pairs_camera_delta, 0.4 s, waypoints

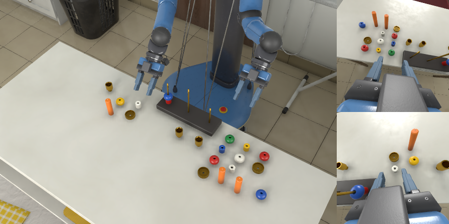R -101 -88 1547, -32 93 18, -86 -37 34, 48. L 273 -42 1388, -37 91 20, -82 -42 38, 54. Camera 1217, -4 -62 -78

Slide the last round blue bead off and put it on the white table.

R: position x=+78 y=-36 z=-3 rotation rx=-0.4 ry=-6.0 rz=-7.5 grip=+6 | L: position x=+0 y=+0 z=+0 rotation rx=+0.0 ry=-0.1 rz=-0.1
